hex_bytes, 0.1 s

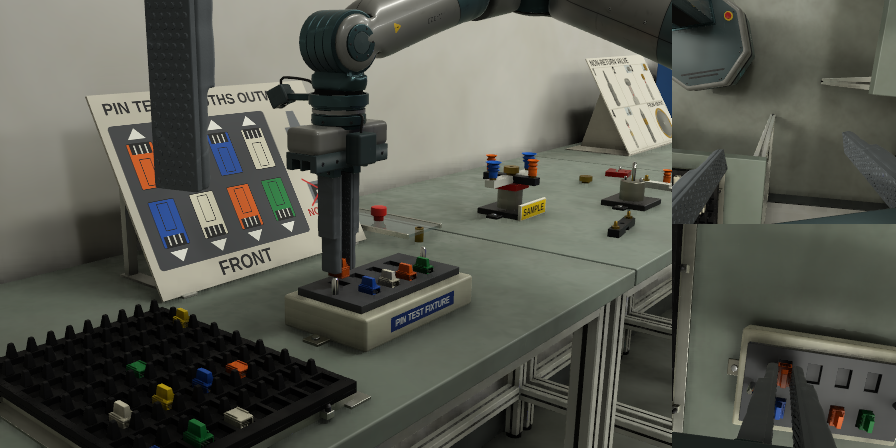R 3 276 914, 0 100 0, 66 0 75, 14. L -101 59 285, 0 100 0, -46 0 -89, 128. Base. Camera 344, 0 24 97, 100 0 0

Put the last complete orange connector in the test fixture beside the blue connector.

8027FD829800800800EF6800800800800800800000800800800
